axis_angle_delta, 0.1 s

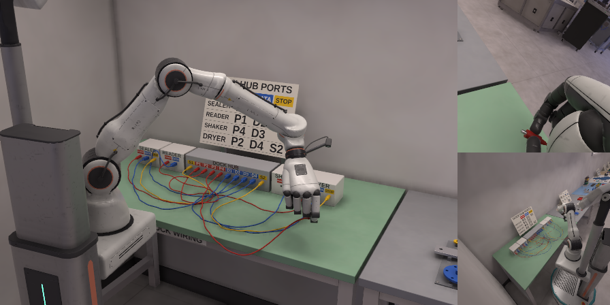R 298 -592 88, 4 -9 -100, -91 -41 0, 0, tips 25 55 153, 27 80 156, 9 64 89, -15 61 79, -31 60 72. Base. Camera -1091 -895 831, 87 36 -35, 38 -92 -1

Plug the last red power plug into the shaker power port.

position: 3.6 3.6 0.0; rotation: -0.13 -0.10 0.99 9.1; thumb: 0.3 2.1 -1.1; index: 0.3 -2.1 -1.3; middle: 0.0 -0.1 0.1; ring: 0.0 0.0 0.0; little: 0.1 -0.1 0.1
base: 0.0 0.0 0.0
